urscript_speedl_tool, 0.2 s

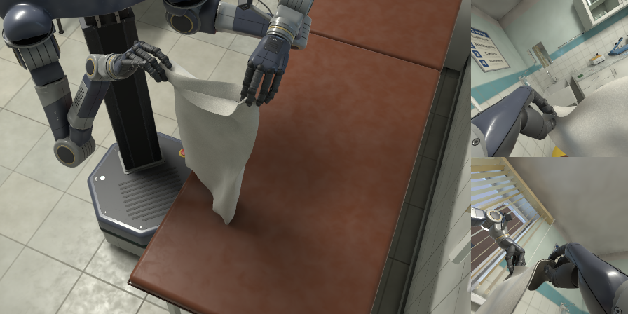R -155 841 820, 80 8 -60, 7 -100 -4, 0, tips 22 56 119, 21 73 124, 5 43 123, -12 53 121, -28 103 103. L 29 827 739, -31 83 -46, 24 53 81, 5, tips 13 -37 123, 21 -50 125, 4 -65 125, -13 -48 122, -27 -49 109. Camera 2073, 0 82 57, 100 0 0

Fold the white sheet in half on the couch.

speedl(in_tool([-0.145, 0.144, 0.032, -0.15, -0.22, 0.02]), a=5) # right
rq_move(255) # right
set_thumb([0.000, 0.026, -0.012]) # right
set_index([0.000, -0.021, -0.001]) # right
set_middle([0.000, -0.011, -0.001]) # right
set_ring([0.000, 0.000, 0.000]) # right
set_little([0.000, 0.000, 0.000]) # right
speedl(in_tool([0.015, -0.205, -0.035, 0.23, 0.00, 0.01]), a=5) # left
rq_move(254) # left
set_thumb([0.003, -0.005, -0.006]) # left
set_index([0.000, 0.000, 0.000]) # left
set_middle([0.000, 0.000, 0.000]) # left
set_ring([0.000, 0.000, 0.000]) # left
set_little([0.000, 0.000, 0.000]) # left
